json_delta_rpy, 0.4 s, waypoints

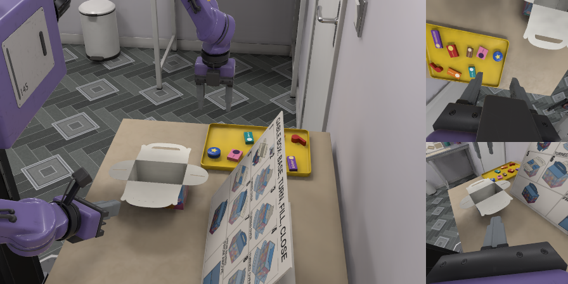R 350 -223 142, 37 78 -50, 91 -43 0, 0. L 509 167 157, 0 0 -100, -100 0 0, 60. Base. Camera 637 -916 837, -10 80 -59, 99 12 0

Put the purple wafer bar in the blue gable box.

{"right": {"position": {"x": -28.8, "y": -0.4, "z": -0.4}, "rotation": {"roll": 0.1, "pitch": 0.0, "yaw": 0.1}}, "left": {"position": {"x": -0.1, "y": 0.0, "z": 0.1}, "grip": 0.74}, "base": {"forward": 23.6, "left": 0.0, "turn_left": 0.0}}
